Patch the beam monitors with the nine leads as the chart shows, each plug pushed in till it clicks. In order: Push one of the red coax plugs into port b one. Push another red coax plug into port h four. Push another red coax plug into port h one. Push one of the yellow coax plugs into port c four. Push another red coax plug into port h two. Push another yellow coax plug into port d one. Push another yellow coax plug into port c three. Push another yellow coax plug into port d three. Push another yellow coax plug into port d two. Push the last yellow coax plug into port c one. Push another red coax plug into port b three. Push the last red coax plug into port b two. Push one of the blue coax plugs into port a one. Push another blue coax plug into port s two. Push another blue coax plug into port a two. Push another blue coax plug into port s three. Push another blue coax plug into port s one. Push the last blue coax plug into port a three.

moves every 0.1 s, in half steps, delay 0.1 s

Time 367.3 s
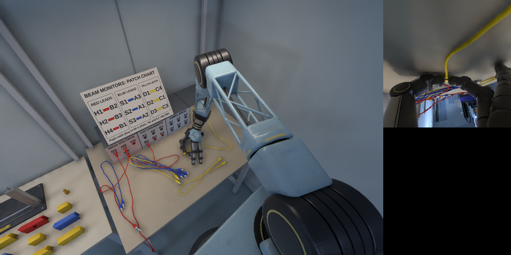C549 R491735407462577448565483426006t500483658i530611668m500512661r470601673e520579391

Rt500514492i500492505m500477485
Ri500492505m500477484r500497501
hold
Rt500515491i500492505m500475483r500497502
hold
Rt500516490i500492505m500474481r500497501
Ri500499501r500502499
Ri500514489r500515491
Rr500515491
Ri500514489r500515491
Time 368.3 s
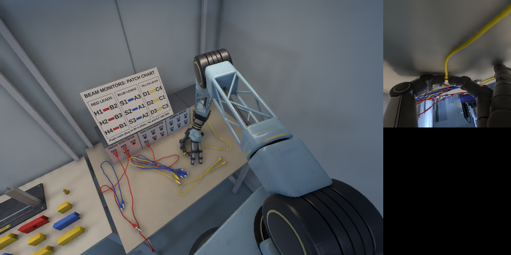C549 R491735407462577448566483426006t500483658i530616664m500512661r470605671e520579391

Ri500510491r500514490
Ri500504496r500513490
Ri500500499r500509492
Ri500499501r500506495
hold
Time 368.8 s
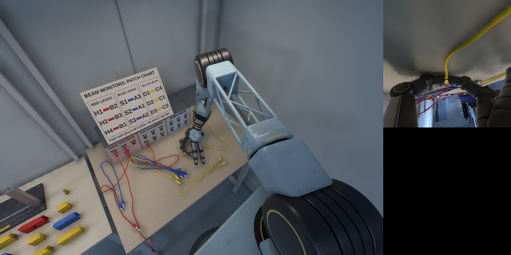C549 R491735407461576449566484426006t500483658i530626655m500512661r470624657e520579391

hold
R499484501
R497462506500502500500
R497438511500520500500
R499432516500542500500
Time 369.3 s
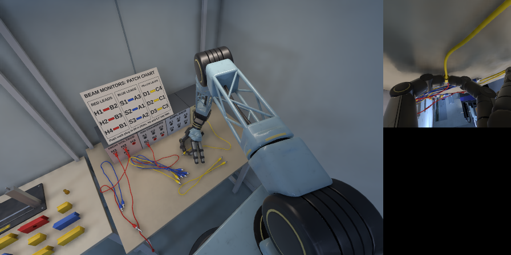C549 R490730408460577450564484425006t500483658i530626655m500512661r470626656e521572390

R497442525500562500500e561422504
R493458533500572500500e574434505
R490476538500578500500e574450505
R487490538500578500500
R487500533500572500500
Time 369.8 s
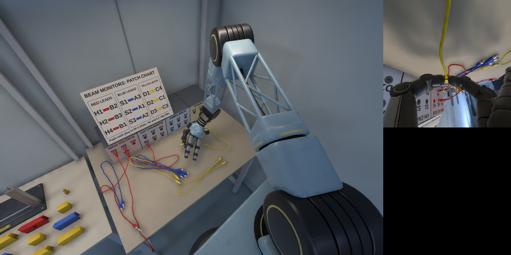C549 R488719416439577479513484402006t500483658i530626655m500512661r470626656e536557391

R489502528501564501500
R492504526501556501500e569500507
R492506523501548501500e567506507
R489506520500542500500e544508504
R487506516500540500500e504504501
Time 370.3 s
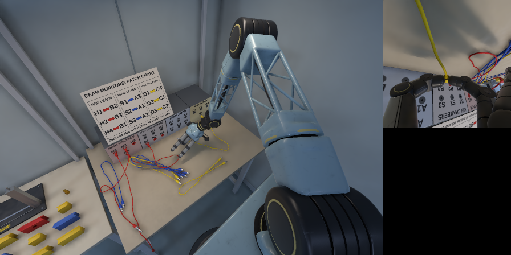C549 R485720424437577514461484410006t500483658i530626655m500512661r470626656e551556392

R486506517500540500500e450498496
R483510520501542499500e402498491
R480514526501544499500e383500485
R478516528503546500500e392506484
R473520535503540500500
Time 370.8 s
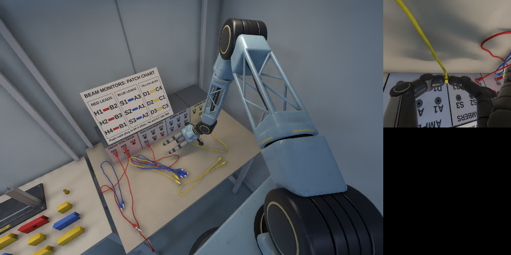C549 R481723430446577535431483430006t500483658i530626655m500512661r470626656e533556390

R468524541501530499500
R468520541501518499500
R472514534
R485508518
R496502507
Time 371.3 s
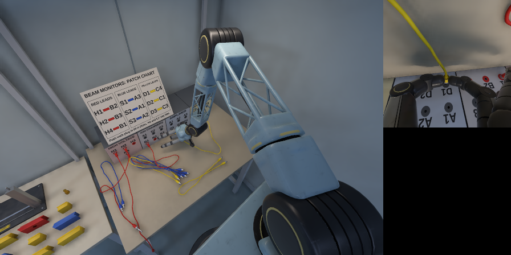C549 R475727438452577543421483441006t500483658i530626655m500512661r470626656e523561389

hold
hold
hold
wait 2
R499500501
R496500504
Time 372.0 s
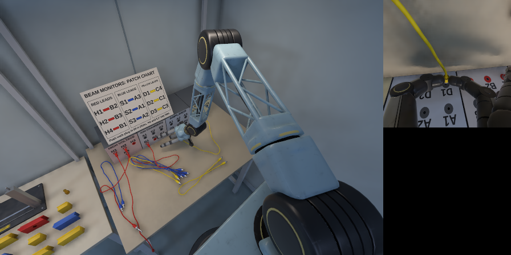C549 R475727439452577543421484441006t500483658i530626655m500512661r470626656e523561389

R493498507
R493498507
R493498507
R494500506
R493500507
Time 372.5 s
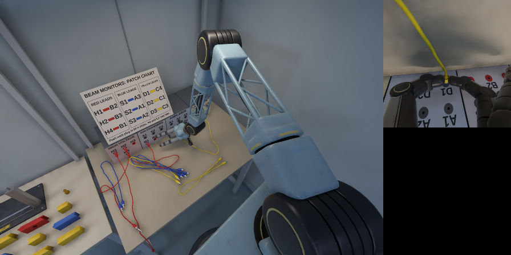C549 R473727441452577543421484441006t500483658i530626655m500512661r470626656e522562389

R494500509
R494498509
R494498509
R494498506
R494498506
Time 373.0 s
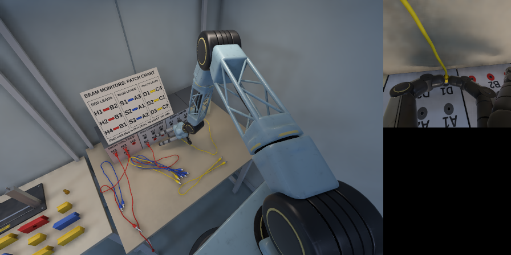C549 R472727442452577543421484441006t500483658i530626655m500512660r470626656e522562389

R494498506
R493496504
R492496506
R490498510
R489498511
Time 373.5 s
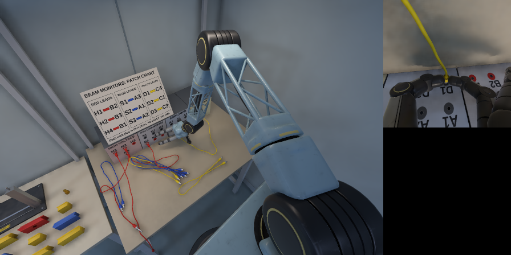C549 R472727443452577543421484441006t500483658i530626655m500512660r470626656e522562389

R486498511
R485498513
R486500514
R486498514
R483498517
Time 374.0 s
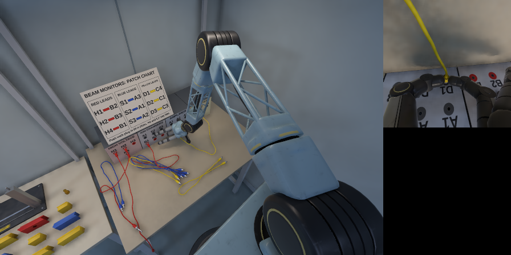C549 R471727444452577542421484441006t500483658i530626655m500512660r470627655e522562389

R499502501500500500500
R499500499
hold
Rr500501499
Rr500502498
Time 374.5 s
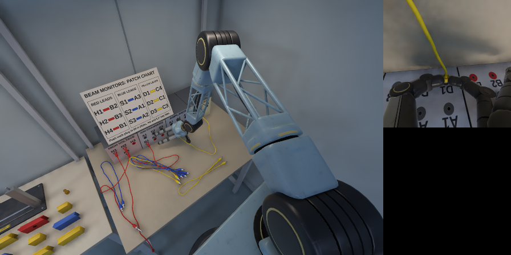C549 R471727444452577542421484441006t500482658i530626655m500511660r470627655e521562389

Rr500502497
Rt500516490m500476483r500501498
R497500497501500501500t500508496m500487493r500500499
R497498497t500499500m500499500r500502498
Rm500501500
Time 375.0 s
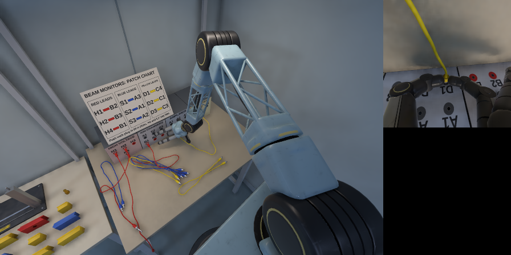C549 R470727444452576543421484441006t500481659i530626655m500511660r470627654e521562389

Rr500501500
R499500499t500499500m500502500r500499502
Rt500498500m500503500r500499502
Rt500495500m500506500
Ri500499501m500506500r500499501
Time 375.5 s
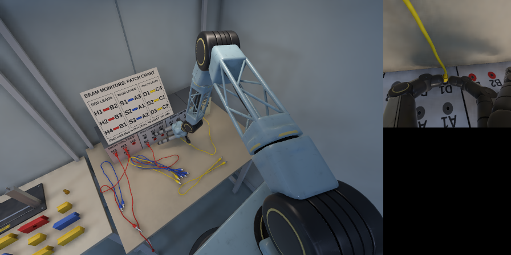C549 R470727444452576543421484441012t500479658i530626655m500514660r470627655e521562389

Rt500497499r500498502
Rt500501499
hold
Rt500503500
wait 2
R507494490
R520484474
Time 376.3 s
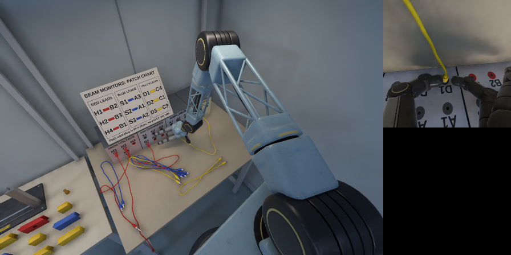C549 R471726443452576543421484441016t500479658i530625656m500519660r470626656e521562389

R531456457499504499500
R536422446499510499500
R527410448501522499500
R514426455501536499500
R500446460501546499500e408442440
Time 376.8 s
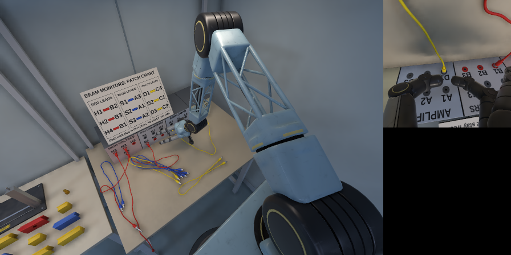C549 R478710432459576549414484452016t500479658i530625656m500519660r470625656e514543381

R496456462504550499500e401452435
R493466456506550497500
R491478452507552496500
R487488451507552496500
R488492452506550497500
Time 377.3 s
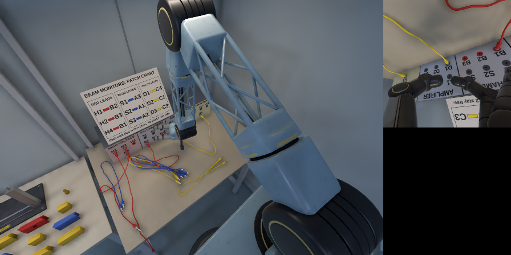C549 R477702421484575565401485493016t500480658i530625656m500519660r470625656e489536364

R487496456504546496500e408504426
R488500458504546496500
R487502459501546496500
R487500459500544497500
R488498460497542497500
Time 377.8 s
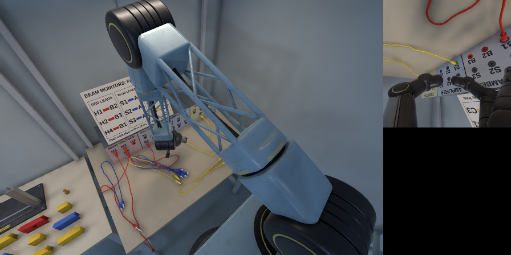C549 R475702412509573567405487527016t500480658i530625656m500519660r470625657e470536347

R490500462497542497500e469504466
R487502462496544499500e504500507
R488502458493550501500e537498542
R490500456490556504500e544498549
R488498449487562507500
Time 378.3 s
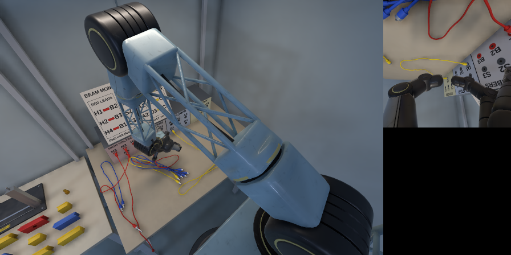C549 R473701401533576556422488562016t500480658i530625656m500519660r470625657e472536349

R484498439483568514500
R485500432482574521500
R490502434483576528500
R493508431485576533500
R490516425489576537500e558486538
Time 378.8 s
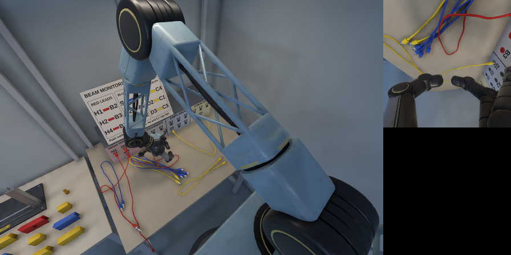C549 R470702383542589518480490598016t500480658i530625656m500519660r470625657e484534359

R491526424493572535500e543488525
R493536428497562531500e521496513
R497540438499550524500e501506504
R498536453499536516500e493512501
R501528470500524508500e493510501
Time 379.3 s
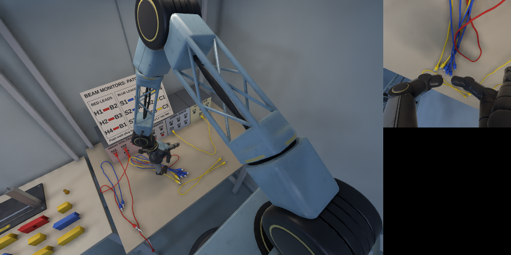C549 R468710366524597500531492595016t500480658i530625656m500519660r470625657e487533361

R500516486e496508501
hold
hold
hold
hold
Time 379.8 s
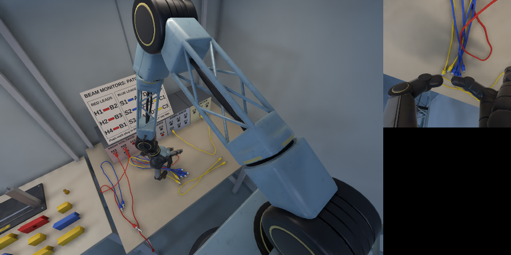C549 R468712364523597499536493593016t500480658i530625656m500519660r470625657e487534361

hold
hold
R499510510501504501500
R499526518504508504500
R499558516509516506500
R499584507513522507500e428560471
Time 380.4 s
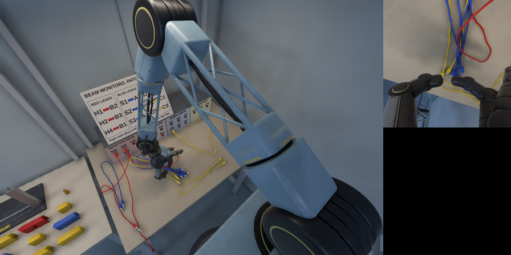C549 R468720367520598500543491590016t500480658i530625656m500519660r470625657e484539362

R499590501511518506500e423572469
R499578499e443562478
R501556501e465548487
R506538500
R500518500
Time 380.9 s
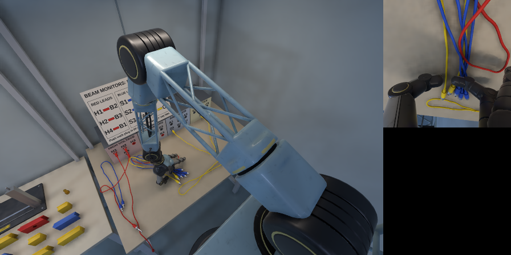C549 R468736367519598503549488587016t500480658i530625656m500519660r470625657e473553358

hold
hold
hold
hold
Rt500499501
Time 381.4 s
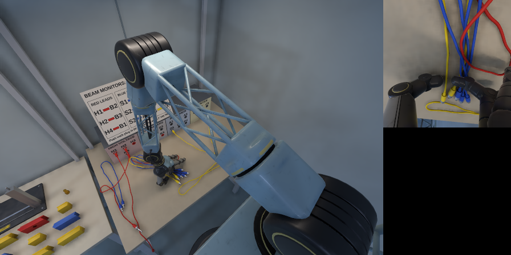C549 R468736367518598503548488587016t500480658i530625656m500519660r470625657e472554358

hold
R500502500m500500499
hold
hold
Rt500498501
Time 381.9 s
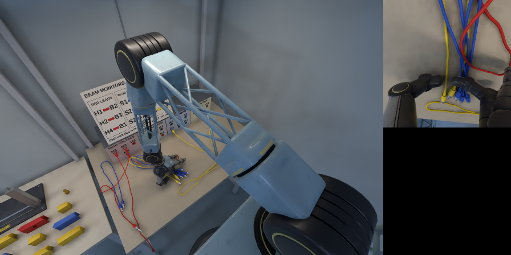C549 R468736367518598503548488587016t500480658i530625656m500519660r470625657e472554358

R500504500
hold
hold
Rm500500501
Rt500503501m500497501
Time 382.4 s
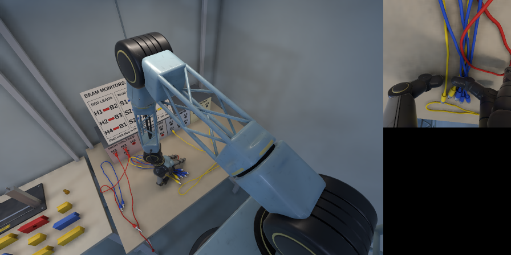C549 R468736367518598503548488587016t500480657i530625656m500519660r470625657e472554358

R500502500t500504501m500496501
Rm500495500
Rt500504500m500494499
Rt500503500m500494499
Rt500503500m500495500
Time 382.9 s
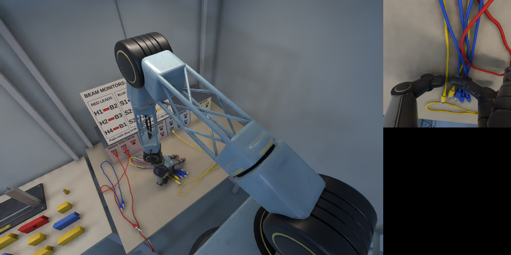C549 R468736367518598503548488587003t500485657i530625656m500512660r470625657e472554358

Rt500503500m500495500
Rt500503500m500495500
Rt500504500m500495500
Rt500504500m500495500
R501502501t500504500m500498499
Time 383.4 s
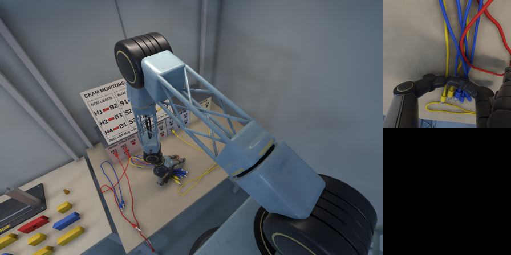C549 R468736367518598503548488587000t500488658i530625656m500508661r470625657e472554358

R501504501t500501499m500497498
Rt500507495i500495504m500487492r500497503
R500502500t500512491i500493506m500478485r500493506
Rt500516489i500493506m500473481r500491508
Ri500492506r500492507
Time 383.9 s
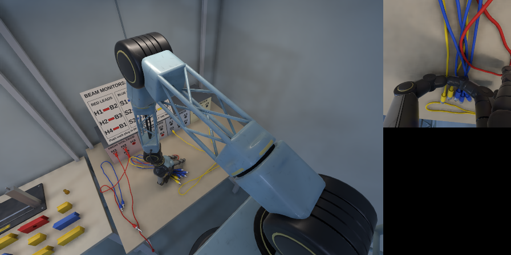C549 R468736367518598503548488587000t500489658i530619662m500507661r470618663e472554358

R500502500i500492506r500492506
Ri500492506r500492506
Ri500492505r500494504
Ri500492505
Ri500492505
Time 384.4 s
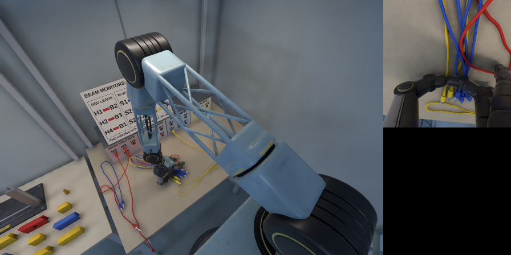C549 R468736367518598503549488587000t500488658i530606670m500507661r470605672e472554358

Ri500492505r500502499
Ri500492505
Ri500493503
Ri500495503
hold
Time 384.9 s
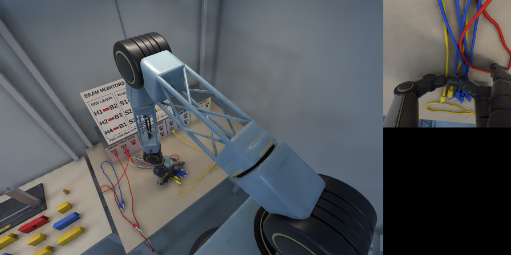C549 R468736367518598504549487587000t500488658i530603672m500507661r470608670e471554357

Ri500493503
Ri500496502
Ri500496502
Ri500493503
Ri500494503
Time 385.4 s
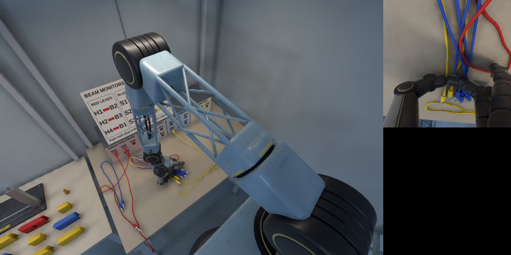C549 R468736368519598504549487586000t500488658i530603673m500507661r470608670e471554357

Ri500494503
Ri500493503
hold
hold
hold
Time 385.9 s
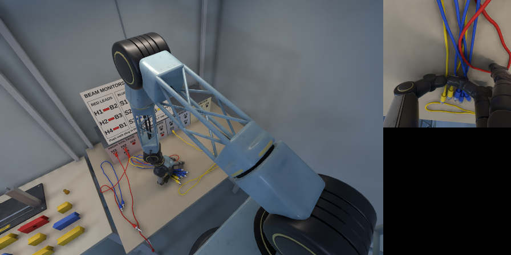C549 R468736368519598504549487586000t500488658i530601673m500507661r470608670e471554357

R501486499t500517489
R499470496497502500500
R486450489497510500500
R469440478499522499500t500515489i500498501m500475482
R446448464500536497500t500513491i500498501m500478485r500499500e506464489
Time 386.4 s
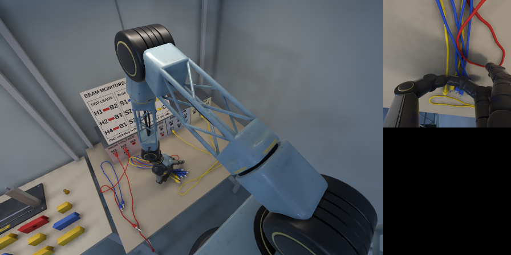C549 R465727365519598502555488583000t500489659i530595676m500507661r470608670e474546357

R430468451500546494500t500515490m500476483e487488482
R422496445497548494500t500516489m500474481r500499500e477516486
R425516448499546496500t500517488m500473480r500495503e484536501
R446538464499534496500r500494503e486556511
R467552479499520499500r500494503e483562509
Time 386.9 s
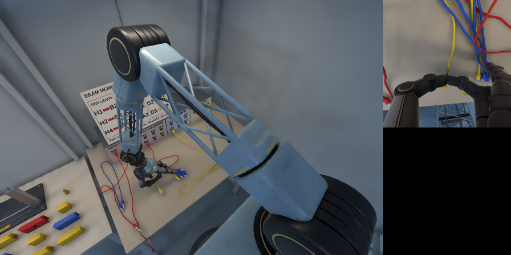C549 R447728353523597494582484555000t500489659i530594676m500507661r470602673e470550355

R484550490
R494536494499502501500t500516489m500475481r500496502
R500516500m500474481r500496502
Rt500513491i500499501m500478485r500495502
R499500501501500501500t500510493i500496502m500483489r500495502
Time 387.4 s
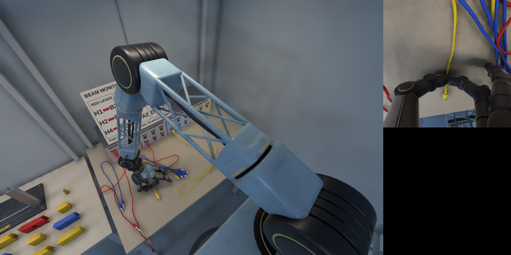C549 R446735352522597493583485554000t500489659i530594677m500507661r470595676e468558356

Rt500509494i500498501m500485491
Ri500499500
Ri500501499
Rr500501500
hold
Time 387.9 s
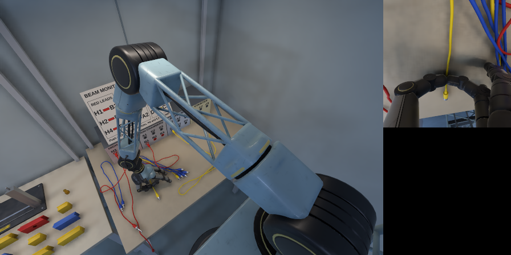C549 R446735352522597493583485554000t500489659i530593676m500507662r470594677e468558355

Ri500501500
hold
Ri500501500r500500499
hold
hold
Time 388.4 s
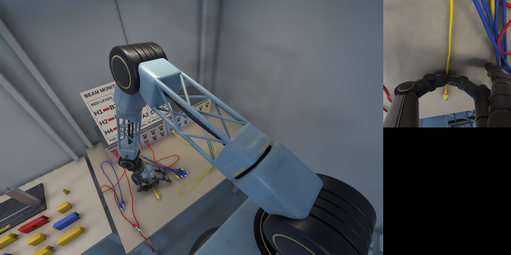C549 R446735352522597493583485554000t500489659i530595676m500507662r470594676e468558355

hold
Rt500508495i500501500m500486491r500501500
Rt500502496i500510495m500495494r500511495
Rt500492498i500520488m500508497r500522488
Rt500487500i500522486m500515499r500519489
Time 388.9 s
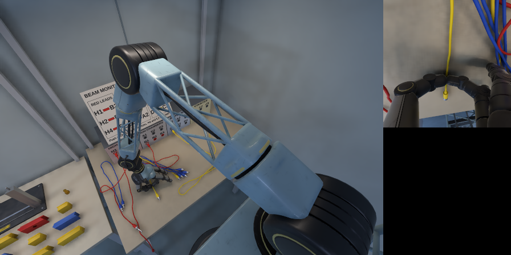C549 R446735352522597493583485554001t500486657i530607669m500510659r470609669e468558355

Rt500487501i500518487m500516500r500516489
Ri500512491m500510501r500512491
Rt500496500i500508494r500509492
hold
Rr500502498
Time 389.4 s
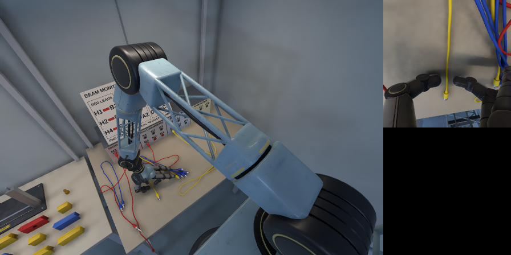C549 R446735352522597493583485554024t500475658i530625657m500523660r470621660e468558355

Rr500503497
Rr500503497
Rr500505496
hold
hold
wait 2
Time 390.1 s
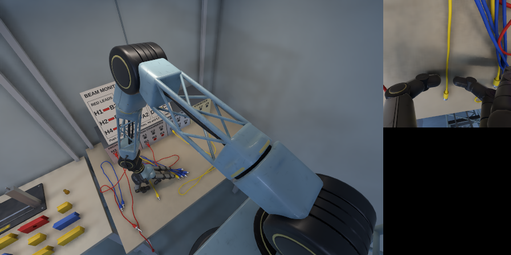C549 R446735352522597493583485554025t500475658i530625657m500523660r470623658e468558355

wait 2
R501494499
R501476499
R503454494497502500500
R508428483490510499500
R514414469483516497500e564440535
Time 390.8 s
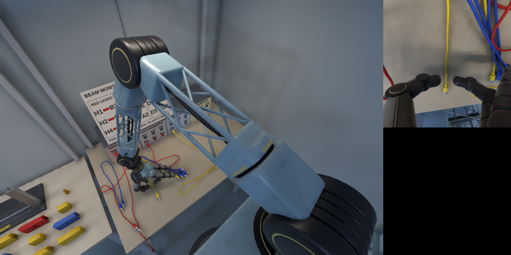C549 R447724350522597489585487550025t500475658i530625657m500523660r470623658e472551357

R520414463476520496500e577448545
R520430460476520496500e575470549
R515452470480516497500e570486549
R511470480487510499500e554498539
R507486490
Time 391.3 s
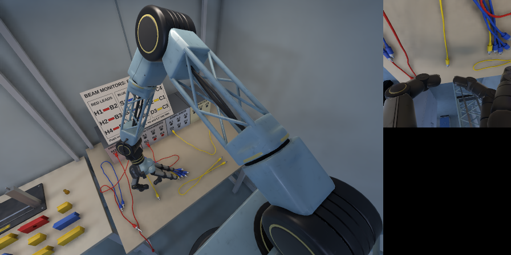C549 R450710342521594473591492541025t500475658i530625657m500523660r470623658e488542366

hold
hold
hold
hold
R500498500
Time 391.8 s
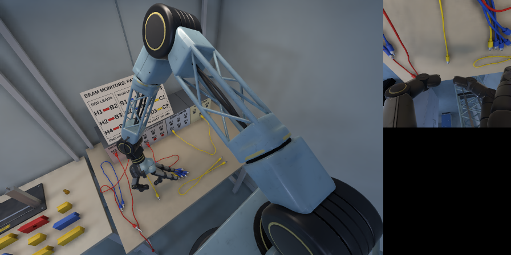C549 R451710342521594472591492541025t500475658i530625657m500523660r470623658e489542368

hold
hold
hold
R504518499494498497500e511534523
R506536497489496492500e519572541
R510556499479494485500e516606547
